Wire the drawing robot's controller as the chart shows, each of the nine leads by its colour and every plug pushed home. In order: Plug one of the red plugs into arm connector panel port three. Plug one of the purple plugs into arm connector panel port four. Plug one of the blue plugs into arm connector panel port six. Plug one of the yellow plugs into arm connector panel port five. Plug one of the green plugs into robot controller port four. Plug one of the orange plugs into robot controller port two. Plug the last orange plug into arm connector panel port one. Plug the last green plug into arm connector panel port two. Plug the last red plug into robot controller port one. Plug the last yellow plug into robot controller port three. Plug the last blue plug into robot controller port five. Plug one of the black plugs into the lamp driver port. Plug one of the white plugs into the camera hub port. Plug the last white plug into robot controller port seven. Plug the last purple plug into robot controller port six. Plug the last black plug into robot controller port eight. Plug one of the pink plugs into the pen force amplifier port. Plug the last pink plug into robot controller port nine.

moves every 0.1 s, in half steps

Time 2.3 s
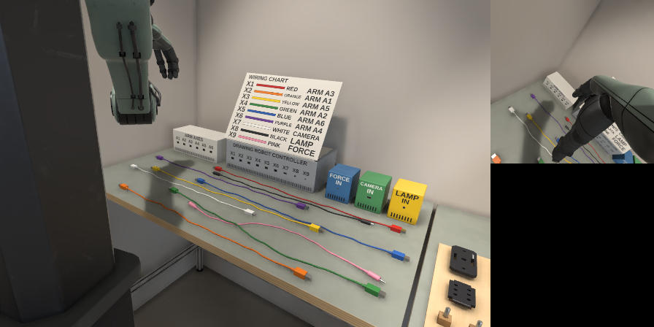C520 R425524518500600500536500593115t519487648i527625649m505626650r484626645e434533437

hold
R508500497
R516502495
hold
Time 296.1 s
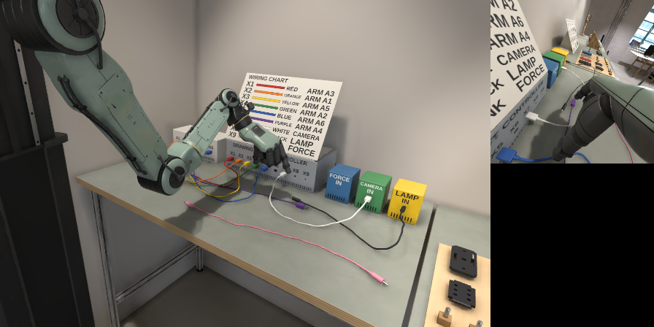C520 R527592496524595521576495435081t519488648i519623649m508552589r487548580e450576432

hold
hold
R505502494497496501500t500502501i500498501
R513504487496490500500t500505501i500494501
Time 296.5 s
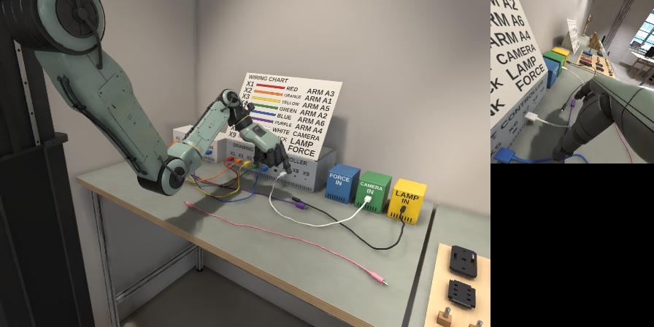C520 R527593495523595521578495437079t520489648i519622649m508552589r487548580e450576431

R522504482491482500500t500508501i500491501
R526504479485476499500t500510500i500491500
R529506477479468497500t500510500i500491500
R530506475475460497500t500510500i500490500
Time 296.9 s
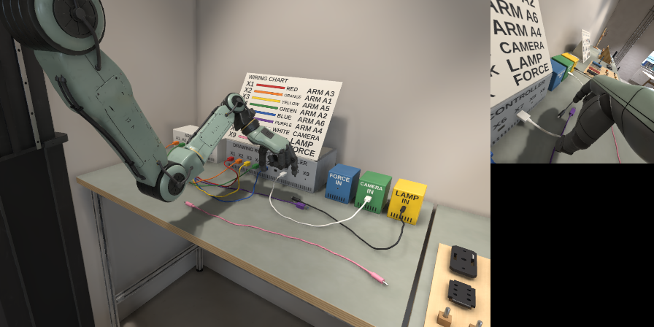C520 R533594490520597512589487456060t520501649i519609650m508552589r487548580e451578427

R530506475474458498500t500510500i500490500
R529506477474456498500t500511500i500489500
R529508477475456497500t500511500i500490500
R529508477475456497500t500511500i500489500
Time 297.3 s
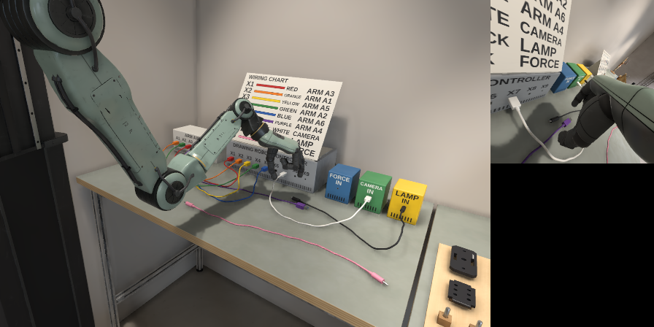C520 R540596485520598499598480492040t520514649i519595650m508552589r487548580e451580421

R529508477472456497500t500510500i500489500
R529508477472456497500t500510500i501489500
R528506476475456497500t500510500i500494500
R526508475475456497500t500509500i501495500
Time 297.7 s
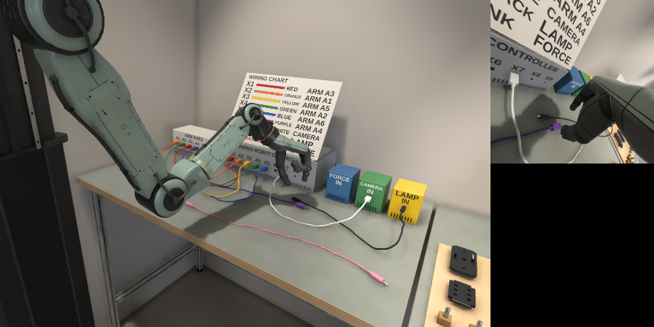C520 R547597479524596486594481530022t520527649i520584650m508552589r487548580e453582416

R525510477472456497500t500504499i501491498r500500499
R523512480472456497500t500499500i500498500r500501500
R519518485474458498500t500501500r500500501
R512526488474458498500t500504500i500497500r501500500
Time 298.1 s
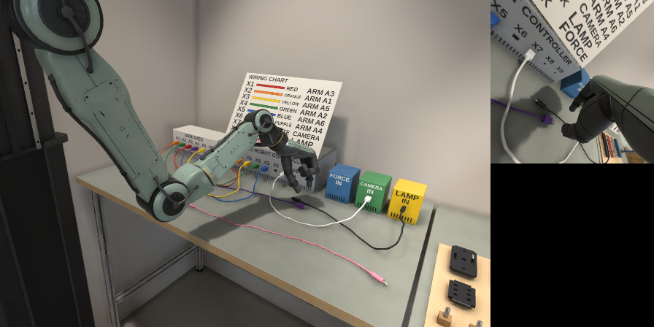C520 R552601474532591475578490562018t520530649i520581650m508552589r487548580e454583413

R505530494477462497500t501515497i502486496m500500497r500500497
R501530498481468497500t500501500i500501500m500500501r499500500
R500526500487476500500r500500501
R500520500491484500500r500500502
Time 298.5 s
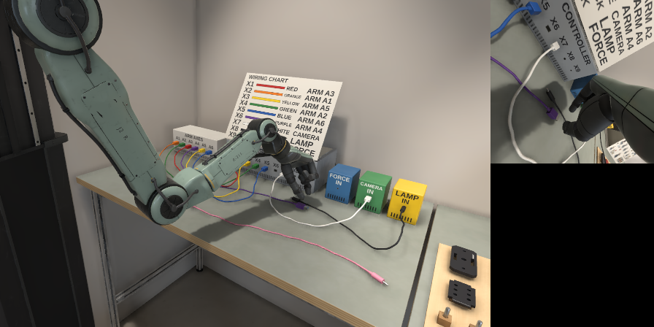C520 R553606474539587470562499579013t520533648i521579650m508552590r487548580e454583411

R498512499496492500500
hold
hold
hold
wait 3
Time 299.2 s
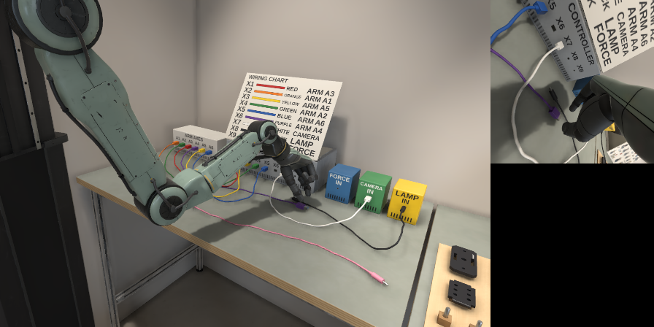C520 R552608474540587470560500580015t520532648i521580650m508552590r487549580e454584410

R495506506494498490500t500503500i500497500
R487516513486500482500m500500499r500500499
R478528518481500475500t501508498i501492498m500500497r500500497
R477530520480500472500t500501500i500499500m500501500r500499500
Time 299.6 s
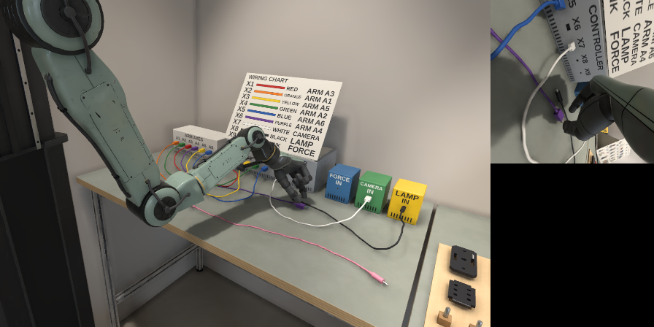C520 R549612476551577461560500580007t520537648i521575649m508552588r487549578e449585410

R484532514486500480500t500503499i500497499m499500500r500499500
R492526507494500490500t499497501i499503501m499500501r500500502
R497522501t499500500i500499500r500501501
R500516500t500504499i501495499m500500498r500501498
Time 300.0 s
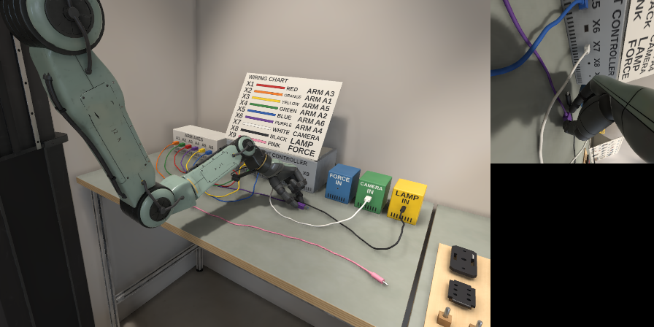C520 R548617478556571458560500580008t519536648i521575650m508552589r487548580e446586410

R500510500t500499501i500501501m500500501r500501500
Rt500499501i500502501r500500501
Rt500501500i500501500m500500501r500500501
Rt501510498i501492498m500500497r500500498
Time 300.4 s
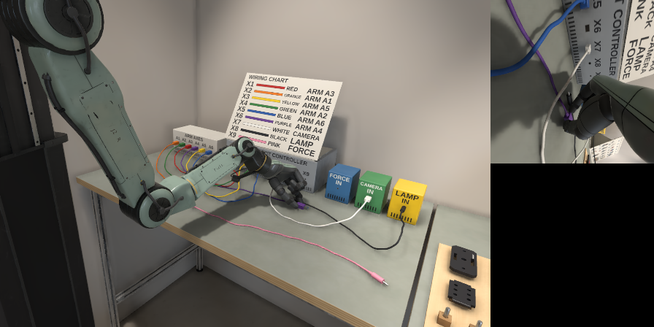C520 R548617478557571458560499580006t520538648i521573649m508552589r487549580e446586410

Rt501515496i502487496m500500496r500500496
Rt501514496i502487496m500500496
Rt501514496i502487496m500500496r500500497
Rm500500496r500500497
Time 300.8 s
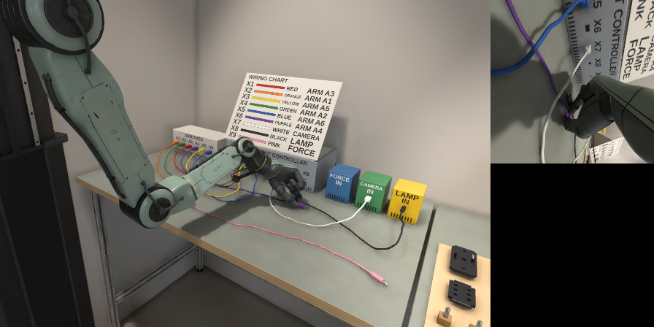C520 R548617478557571458560499580002t519540648i521571649m508552584r487549575e446586410

Rt502514496m500500496r500500497
Rm500500496r500501497
Rm500500496r500501497
hold
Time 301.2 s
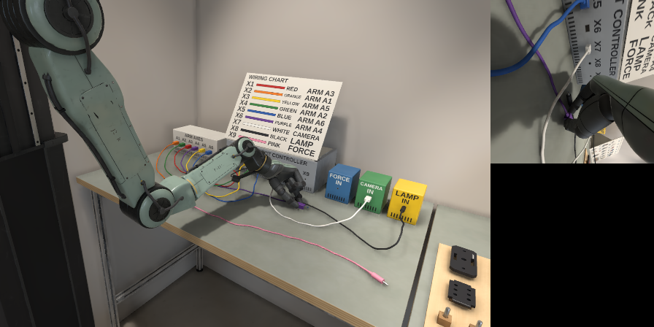C520 R548617478557571458560499580002t519540648i521571649m508553579r487550571e446586410

R501500498m500501497r500501497
R501490498498496499500
R498474499498494499500t502511497i502490497m500501498r500501498
R496454498500486500500t502506498i501495498r500501498
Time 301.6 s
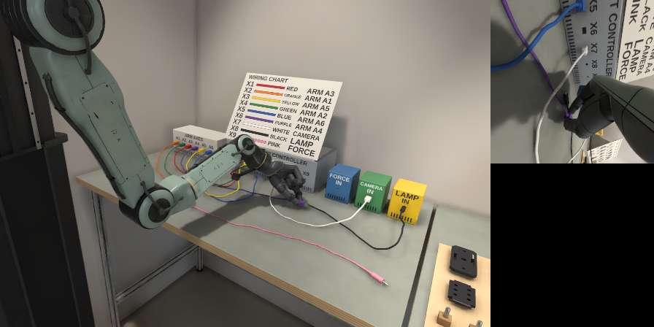C520 R548613478559570460557500582003t520540648i522571649m508554576r486551568e446586410

R496440498500478500500t501504499i500496499
R494432499499466502500t501505499i500495499
R489428504501458503500t501507498i501493498
R482432509501452503500t501509497i501491497
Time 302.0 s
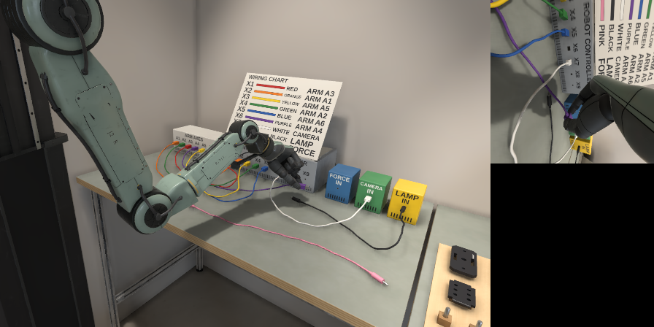C520 R546598479567571478532500595003t520540648i521572649m508554576r486552567e446587406

R475440514500450500500t501510497i502489496
R468452524500448500500t501512496i502488496
R462464532499448502500t501513496i502487496
R456480539501448503500
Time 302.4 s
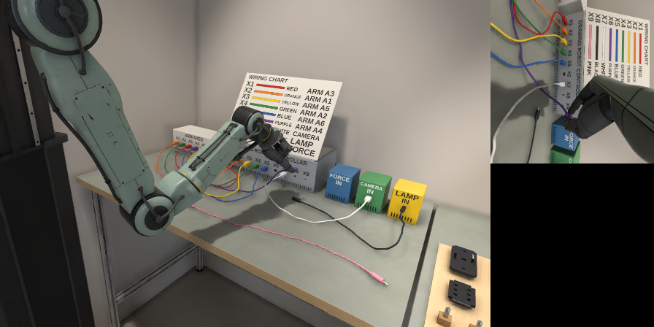C520 R539588486571571505492500600003t520541648i521571649m508554576r486552567e448587404

R452494543501448503500t501513496i502486495
R453508541501448503500
R455522542501448503500
R460534540501448503500
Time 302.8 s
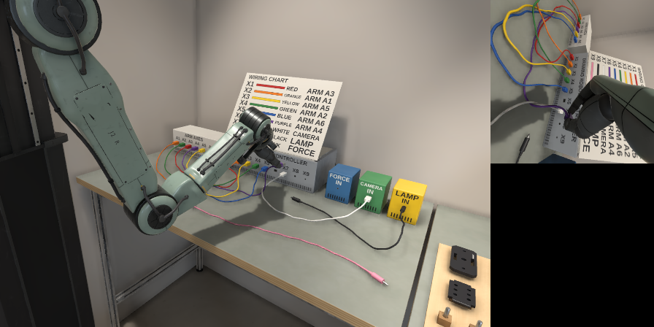C520 R528591497563571532454500589003t519541648i521571649m508554576r486552567e450586405

R465542539499448502500
R475546541499448502500
R488548543500452504500
R502542541500460504500
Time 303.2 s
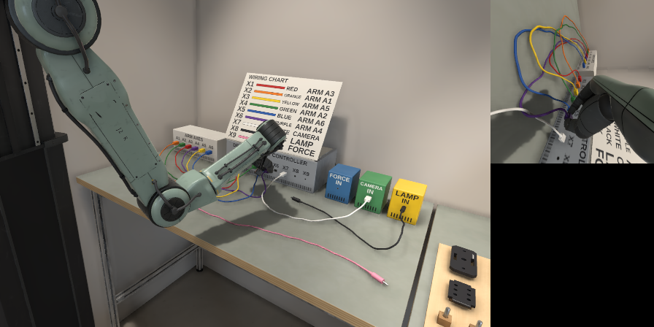C520 R523601507546572553425500566003t519541648i521571649m508554576r486552567e456583409

R512536539499468502500t503514496i502487496
R518528536500480500500
R518520527499490502500
R509508513
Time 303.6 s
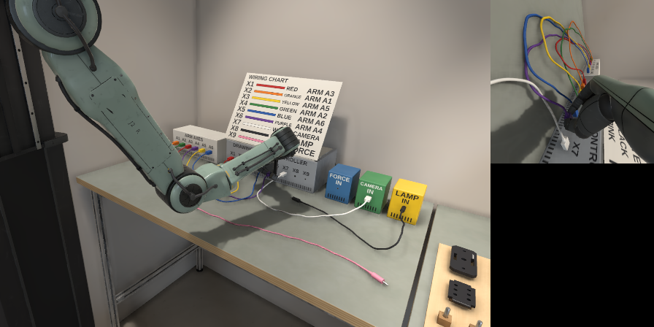C520 R526606514538572558417499555003t519541648i521571649m508554576r486552567e465578415

R503502504
Rt503511497i502489496
Rt502506499i501493498
Rt502504499i501495498
